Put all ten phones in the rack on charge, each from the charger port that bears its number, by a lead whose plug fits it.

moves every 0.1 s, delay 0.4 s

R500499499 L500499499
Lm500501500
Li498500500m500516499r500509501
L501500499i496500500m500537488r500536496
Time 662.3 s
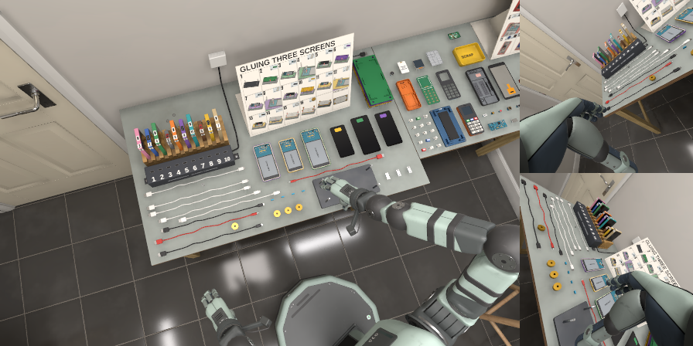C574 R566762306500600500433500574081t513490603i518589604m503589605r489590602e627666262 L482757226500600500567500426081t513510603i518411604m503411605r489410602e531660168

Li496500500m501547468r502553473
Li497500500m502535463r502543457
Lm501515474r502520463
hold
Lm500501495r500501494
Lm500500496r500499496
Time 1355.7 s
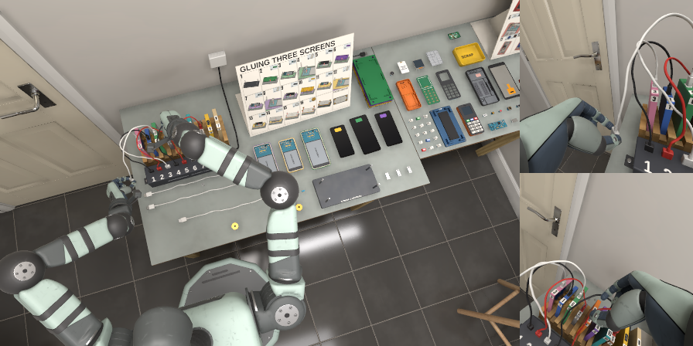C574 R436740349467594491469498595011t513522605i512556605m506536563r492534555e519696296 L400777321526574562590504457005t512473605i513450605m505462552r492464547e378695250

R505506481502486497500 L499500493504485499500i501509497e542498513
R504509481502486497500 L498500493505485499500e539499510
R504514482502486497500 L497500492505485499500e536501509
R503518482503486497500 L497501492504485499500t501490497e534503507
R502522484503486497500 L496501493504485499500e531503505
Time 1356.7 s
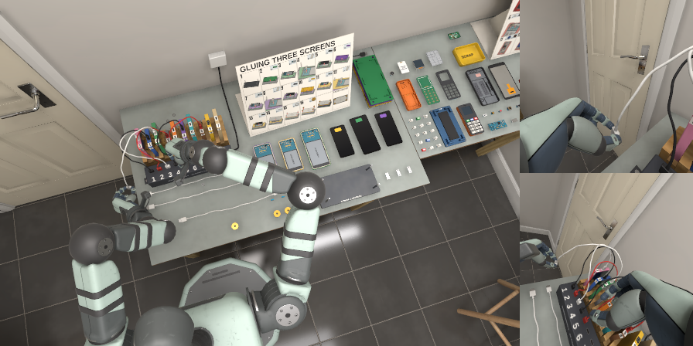C574 R444750328485598484424499565011t513523605i513556605m506536563r492534555e534700296 L398778313490562577599503511005t512474605i514450605m505462552r492464547e418694264

R499507496
R499502498500499500500
L499500499
R500499498
hold
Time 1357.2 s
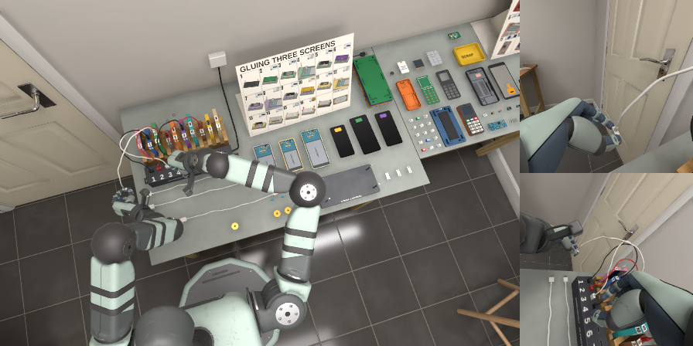C574 R445759324491598485415500552011t513523605i513556605m506536563r492534555e535703298 L396779312477559577596501528005t512474605i514450605m505462552r492464547e425695264

hold
R499499499 L499499499
R498500499 L498499498
hold
hold
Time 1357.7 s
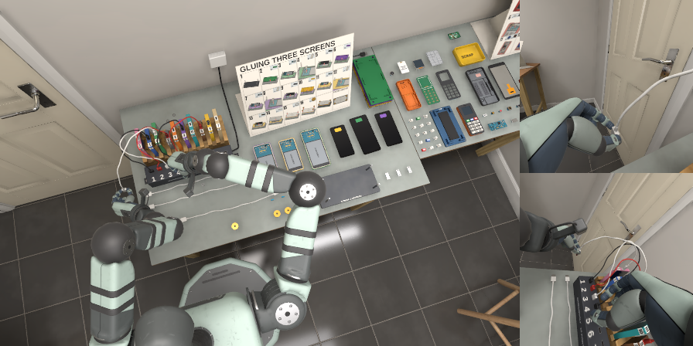C574 R444760323491598485414500552011t513523605i513556605m506536563r492534555e535703298 L395779312477559577596501528005t512474605i514450605m505462552r492464547e425695264

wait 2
L500500499 B500493500
Lt503489497 B499482500
B497469500
B496458500
B496449499
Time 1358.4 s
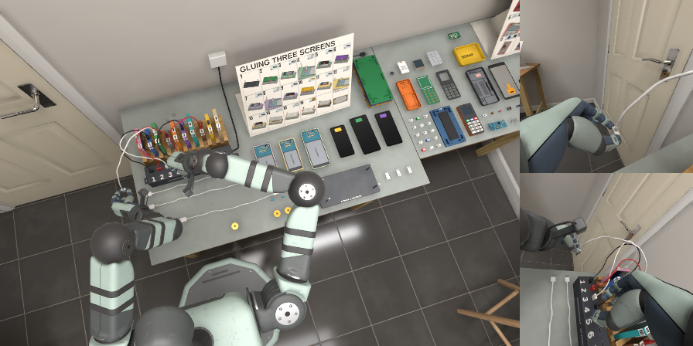C574 R444760323491598485414500552011t513523605i513556605m506536563r492534555e535704298 L395779312477559577596501528005t512474605i514450605m505462552r492464547e425695264

B496442499
B496439500
B496440500
Lt501489497 B496443500
B496450500
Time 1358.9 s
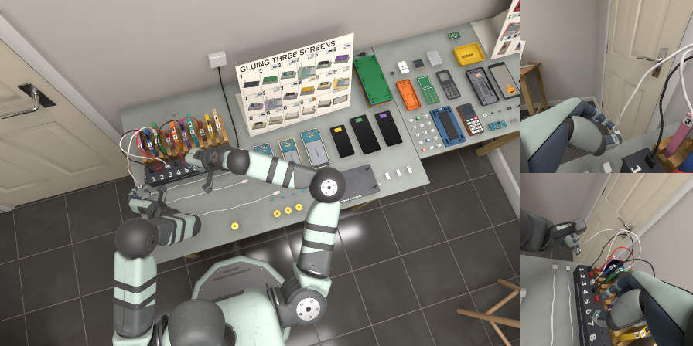C574 R463760327491598485414500552011t513523605i513556605m506536563r492534555e557704303 L415779316477559577596500528005t513474605i514450605m505462552r492464547e447695269

B497459500
B497470499
R496499498 B499483500
hold
hold
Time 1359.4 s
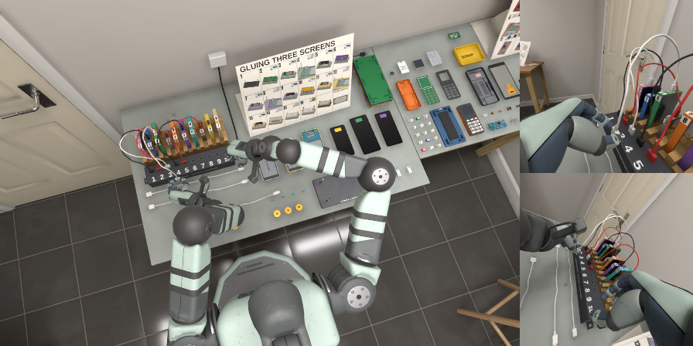C574 R492760334490598485414500552011t513523605i513556605m506536563r492534555e584704309 L444779323477559577596501528005t513474605i514450605m505462552r492464547e474695275

hold
hold
hold
hold
hold
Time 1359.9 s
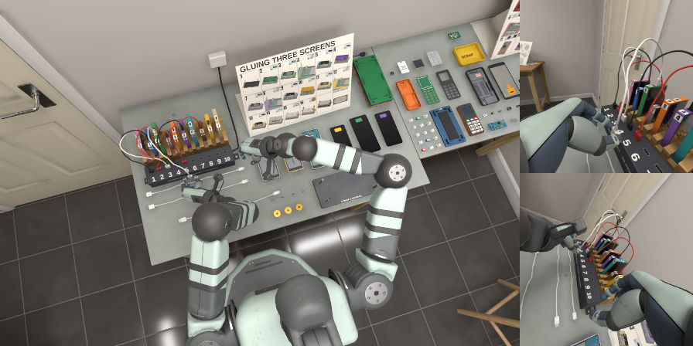C574 R497760335491598485414500552011t513523605i513556605m506536563r492534555e588703310 L449779324477559577596500528005t513474605i514450605m505462552r492464547e478695276

Lt500490497
hold
hold
R499503501 L501501502
R497507504 L501502505
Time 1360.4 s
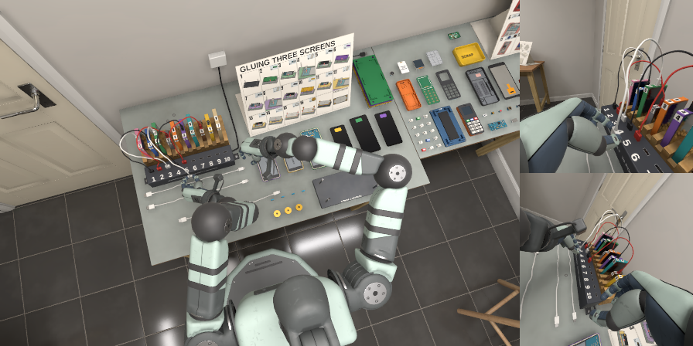C574 R498760335491598485414500552011t513523605i513556605m506536563r492534555e588703310 L449779324477559577596501528005t513474605i514450605m505462552r492464547e478695276

R495511508 L502505509
R493514511 L502507512
R493518513 L502508515
R493521514 L501508516
R492520514 L500508516
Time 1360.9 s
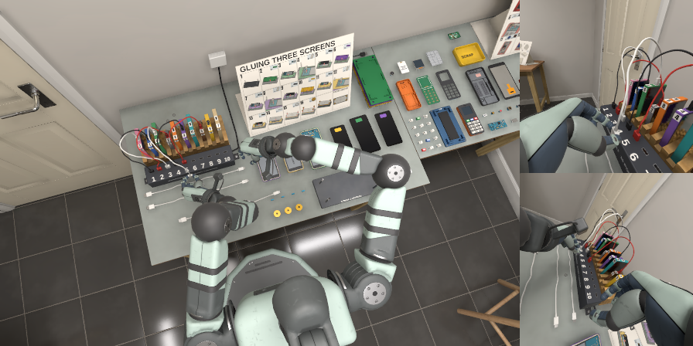C574 R497762336491598485414500552011t513523605i513556605m506536563r492534555e587704310 L449780325477559577596501528005t512474605i514450605m505462552r492464547e478696277

R492520514 L498507516
R491520515501500500500 L497508516
R491519515 L497509515
R492518513 L497508514501500500500
R493515511 L497507512
